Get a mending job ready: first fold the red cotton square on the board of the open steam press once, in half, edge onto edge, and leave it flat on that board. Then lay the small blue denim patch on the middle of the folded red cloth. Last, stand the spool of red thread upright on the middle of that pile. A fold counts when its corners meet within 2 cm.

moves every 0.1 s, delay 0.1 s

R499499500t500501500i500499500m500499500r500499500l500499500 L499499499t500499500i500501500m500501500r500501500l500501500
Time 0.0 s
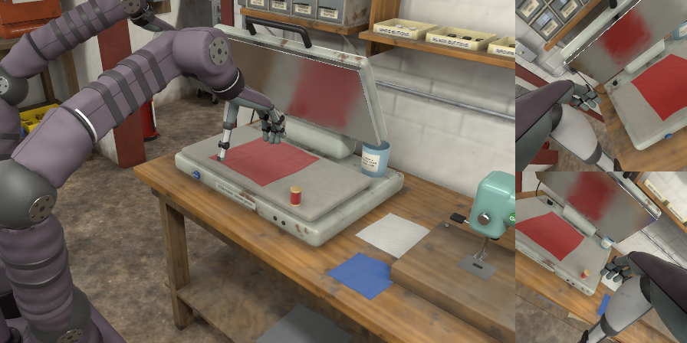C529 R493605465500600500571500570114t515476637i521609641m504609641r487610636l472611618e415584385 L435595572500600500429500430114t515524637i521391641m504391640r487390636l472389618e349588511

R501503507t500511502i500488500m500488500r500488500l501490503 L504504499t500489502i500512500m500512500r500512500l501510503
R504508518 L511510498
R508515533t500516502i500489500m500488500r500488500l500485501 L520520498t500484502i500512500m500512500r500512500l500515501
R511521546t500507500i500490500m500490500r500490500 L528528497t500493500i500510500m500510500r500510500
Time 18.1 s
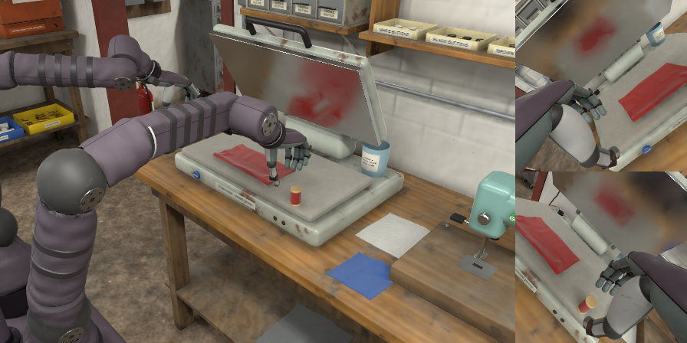C529 R518635487510599514545483588052t515508640i521576640m504575640r488576636l472578621e434586397 L444624558512599510422515440056t515494639i521423640m504423640r487422636l473419621e331584503

R546511453493482504500 L479486512494505508500
R546517454493483504500 L482488510495504507500
R546523457494484503500 L486490508496503505500
R546529460495486502500 L490493506497502504500
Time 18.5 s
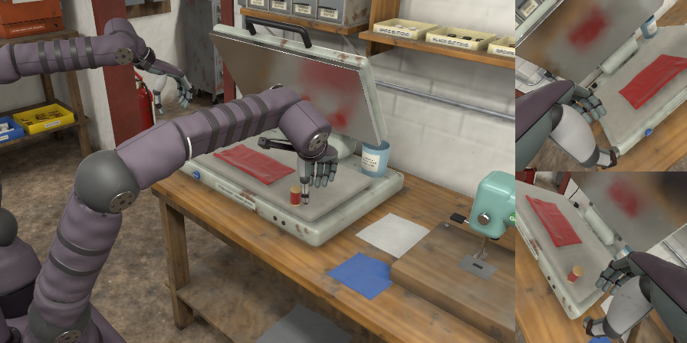C529 R533639471503600507527492596052t515508640i521576640m504575640r488576636l472578621e447592404 L437620562503600502418504443056t515494639i521423640m504423640r487422636l473419621e333584504

R545534463496487501500 L493495504498502502500
R544538466497487501500
R542539468497488501500 L497498500
R540539471497489500500
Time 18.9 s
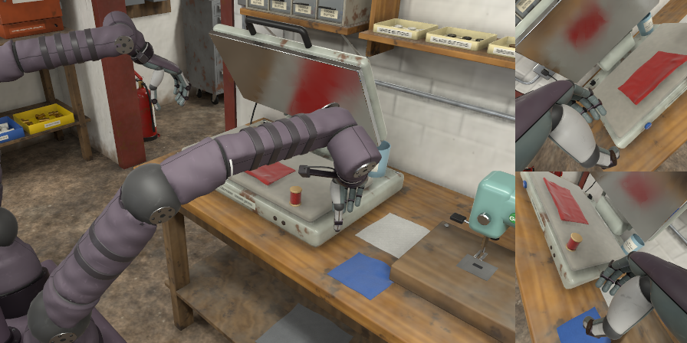C529 R548651459500600503512497599052t515508640i521576640m504575640r488576636l472578621e463603408 L435619563501600500416501445056t515494639i521423640m504423640r487422636l473419621e334584505

R534534475498490500500
R527527480498492500500
R518518486499495500500
R509510492
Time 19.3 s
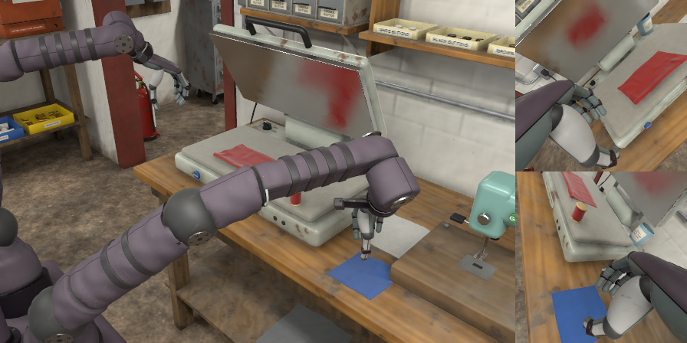C529 R559662451500600500501500600052t515508640i521576640m504575640r488576636l472578621e474616411 L435619563501600500416501445056t515494639i521423640m504423640r487422636l473419621e334584505

hold
hold
hold
hold
hold
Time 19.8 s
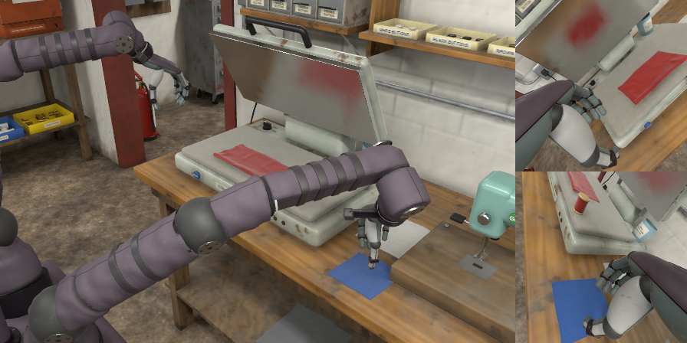C529 R561664450500600500500500600052t515508640i521576640m504575640r488576636l472578621e475617412 L435619563501600500416501445056t515494639i521423640m504423640r487422636l473419621e334584505

R499498501
hold
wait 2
R498508498
R498518495500501500500
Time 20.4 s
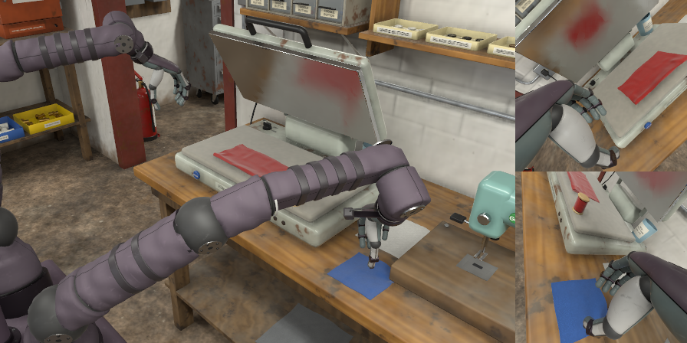C529 R561664450500600500500500600052t515508640i521576640m504575640r488576636l472578621e475617412 L435619563501600500416501445056t515494639i521423640m504423640r487422636l473419621e334584505

R498525493
R499526493500502500500
R499524495
R499523497
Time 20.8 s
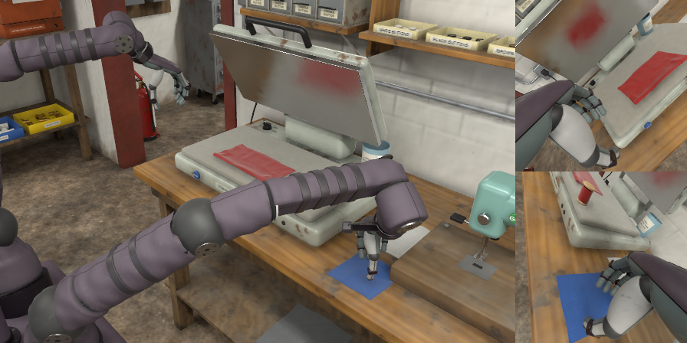C529 R561672448500600500502500600052t515508640i521576640m504575640r488576636l472578621e474616409 L435619563501600500416501445056t515494639i521423640m504423640r487422636l473419621e334584505

R499520499
R499517500
R499510500
hold
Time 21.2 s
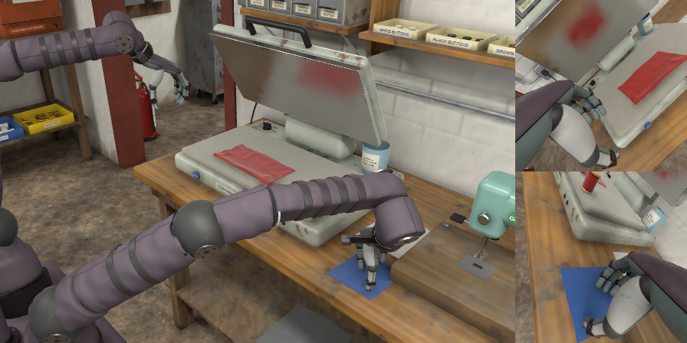C529 R561679448499600500502500600052t515508640i521576640m504575640r488576636l472578621e475616408 L435619563501600500416501445056t515494639i521423640m504423640r487422636l473419621e334584505

hold
hold
R499500500
R499501500
R499502500
R498503500
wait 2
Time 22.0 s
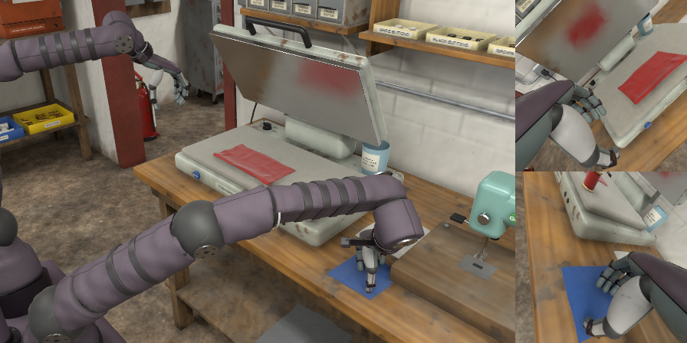C529 R561679448500600500502500600052t515508640i521575640m504575640r488576636l472578621e475616408 L435619563501600500416501445056t515494639i521423640m504423640r487422636l473419621e334584505

hold
Rt500505500i500496500m500495500r500495500l500495500
R499503500
Ri500496500r500495500l500495500
R499504500500500500500i500496500m500495500r500495500l500495500
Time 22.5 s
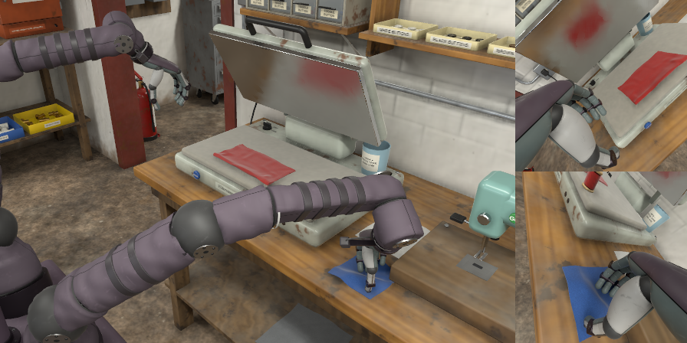C529 R561679448500600500502500600046t515510639i521572640m504571640r488571636l473573621e475616408 L435619563501600500416501445056t515494639i521423640m504423640r487422636l473419621e334584505

Ri500496500m500495500r500495500l500495500
Rt500503500i500496500r500495500l500495500
R499503500t500499500i500496500m500495500r500495500l500495500
Rm500495500r500495500l500495500
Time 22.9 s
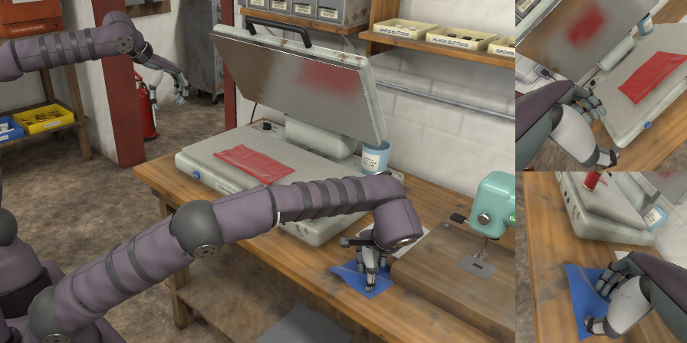C529 R561679448500600500502500600041t515511639i521567640m504566640r488565636l473567621e475616408 L435619563501600500416501445056t515494639i521423640m504423640r487422636l473419621e334584505

Ri500497500r500495500l500495500
R499504499i500497501m500495500r500495500l500494500
Ri500497501m500495500r500495500l500494500
Ri500496500r500495500l500494500
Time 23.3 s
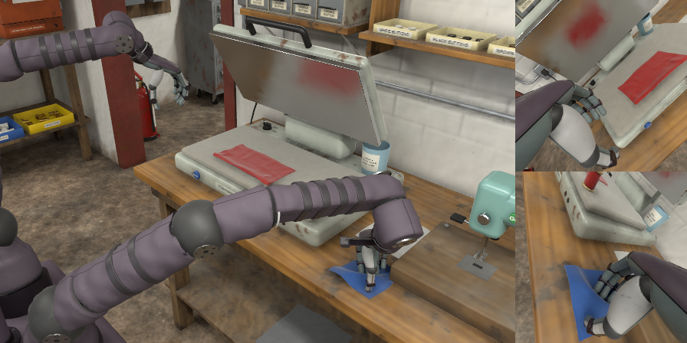C529 R561679448500600500502500600037t515510639i521563640m504560640r488559636l473560621e475616408 L435619563501600500416501445056t515494639i521423640m504423640r487422636l473419621e334584505

R499504499i500496500m500495500r500495500l500494500
Ri500496500m500495500r500495500l500494500
R499503499i500496500m500495500r500495500l500494500
Ri500496500m500495500r500494500l500494500
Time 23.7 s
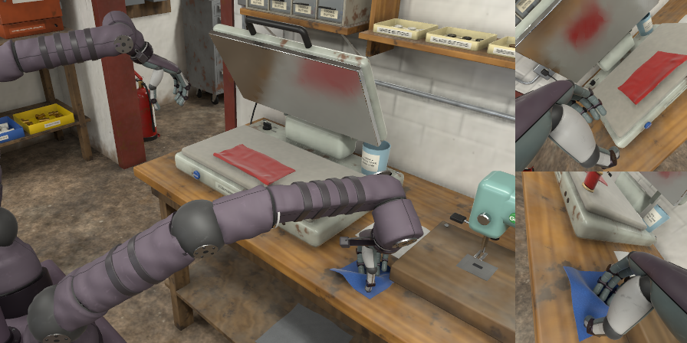C529 R561679448500600500502500600031t515510639i521558640m504554640r487552636l472553621e475616408 L435619563501600500416501445056t515494639i521423640m504423640r487422636l473419621e334584505

Ri500496500m500495500r500494500l500494500
R499504499i500497501m500495500r500494500l500494500
Ri500497501m500495500r500494499
Ri500496500m500495500r500495499
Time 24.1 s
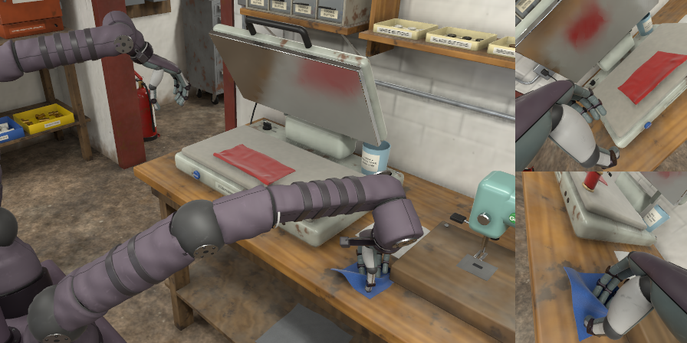C529 R561679448500600500502500600025t515510639i521552640m504548641r487545636l472545621e475616408 L435619563501600500416501445056t515494639i521423640m504423640r487422636l473419621e334584505

Ri500496500m500495500
Ri500496500m500495500
Ri500497501m500496500
Ri500497501
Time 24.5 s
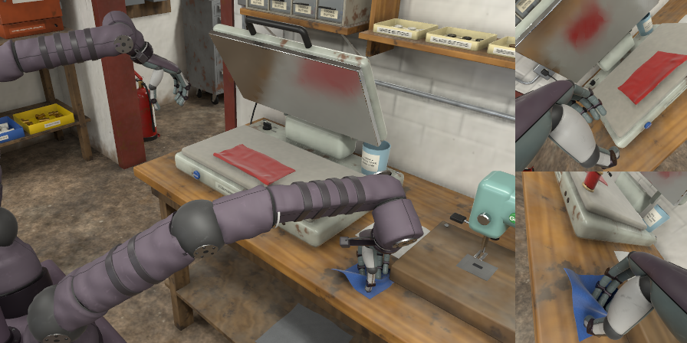C529 R561679448500600500502500600020t515510639i521547640m504543640r487542636l472545621e475616408 L435619563501600500416501445056t515494639i521423640m504423640r487422636l473419621e334584505

R499503499i500497501
Ri501496500
R499504499t500506500i500499499m500498499
Rt501519497i499494496m500495497
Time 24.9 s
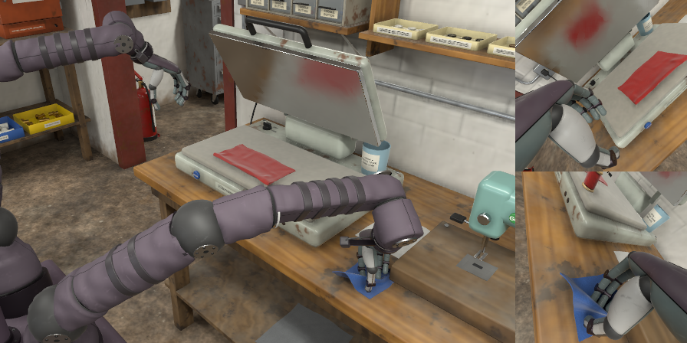C529 R561679448500600500502500600016t515511639i521543639m504541640r487542636l472545621e475616408 L435619563501600500416501445056t515494639i521423640m504423640r487422636l473419621e334584505

Rt502531494i498488493m501492496
Rt503534492i497484493m501492496
Rt502526493
Rt502526492m500495497
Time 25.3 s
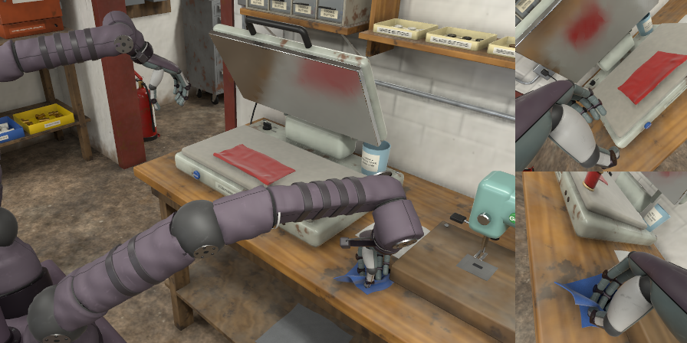C529 R561679448500600499502501600000t516524638i522538638m505538639r487542636l472545621e475616408 L435619563501600500416501445056t515494639i521423640m504423640r487422636l473419621e334584505

Rt502527492
Rt502528491
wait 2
R499503504501507500500
R499503508501514500500t502528491
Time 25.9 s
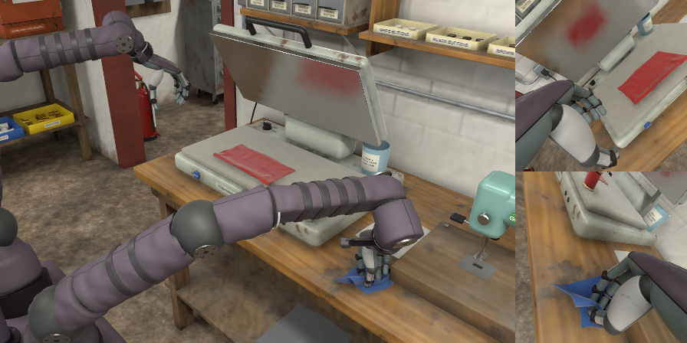C529 R561679448500600499502501600000t516525638i522538639m504538639r487542636l472545621e474616408 L435619563501600500416501445056t515494639i521423640m504423640r487422636l473419621e334584505

R499503511501520500500i496488493
R499503513501522501500
R500503513501523500500
R501503513501523500500
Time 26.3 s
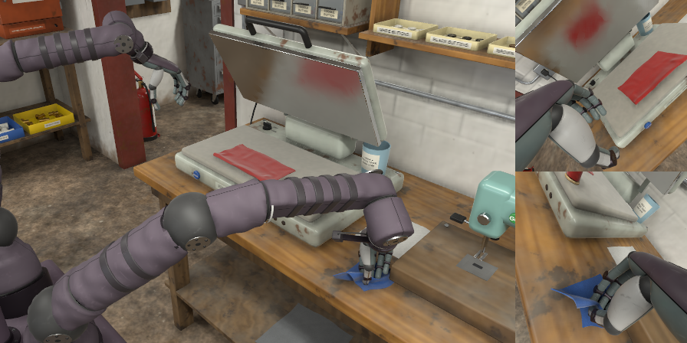C529 R561679451500600500523500597000t514525638i520539639m504538639r487542636l472545621e470610408 L435619563501600500416501445056t515494639i521423640m504423640r487422636l473419621e334584505

R501503513501522500500
R502503513500522500500i498486492
R502503514500522500500
R503503514500523500500
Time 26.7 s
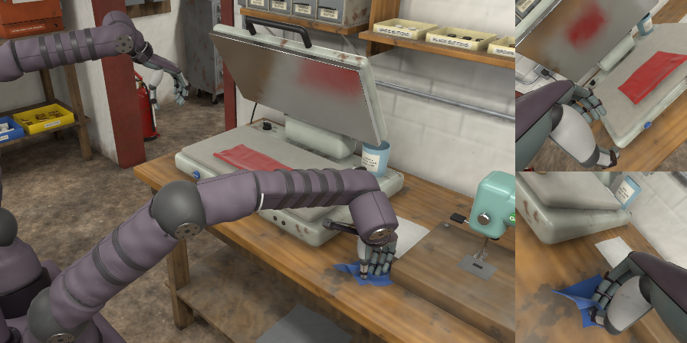C529 R562679455499600500547500588000t514525638i520538639m504538638r487542636l472545621e466606411 L435619563501600500416501445056t515494639i521423640m504423640r487422636l473419621e334584505

R503503514501523500500i497487493
R503503514501522500500
R502503513500519499500
R500503512500515499500
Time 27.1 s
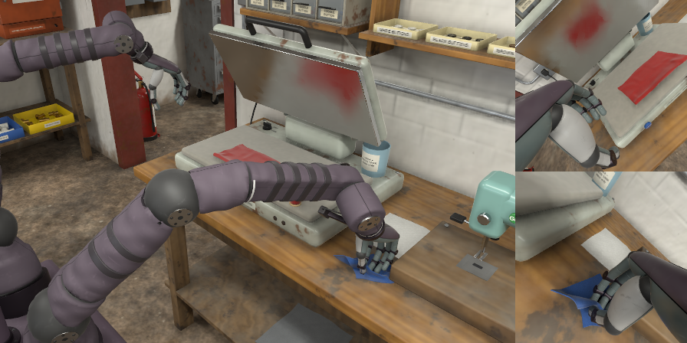C529 R563679459499600500567501574000t514525638i521538639m504538639r487542636l472545621e463603415 L435619563501600500416501445056t515494639i521423640m504423640r487422636l473419621e334584505

R499503509
Rt504528491
hold
hold
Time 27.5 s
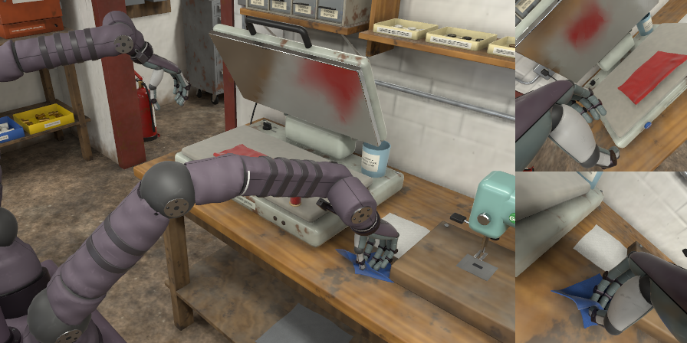C529 R564679461500600500574500567000t514526638i521538639m504538639r487542636l472545621e461602417 L435619563501600500416501445056t515494639i521423640m504423640r487422636l473419621e334584505

hold
R497505503
R495507505500501500500
R494509507
R492510509
